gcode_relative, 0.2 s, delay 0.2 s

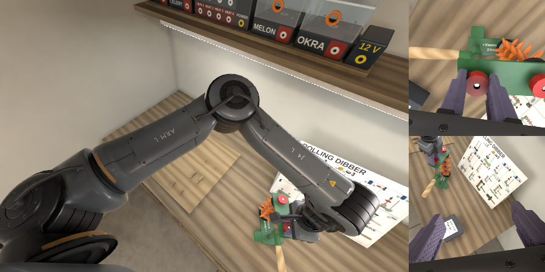R 542 -398 553, 30 66 -69, 94 -10 32, 94. L 483 4 229, 0 0 -100, 68 73 0, 30. Base. Camera 200 63 841, 32 52 -79, 85 -53 0

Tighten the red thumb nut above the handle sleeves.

T2 G91 G1 X0.1 Y0.1 Z0.9 A0.0 B0.0 C-23.7 S18.2
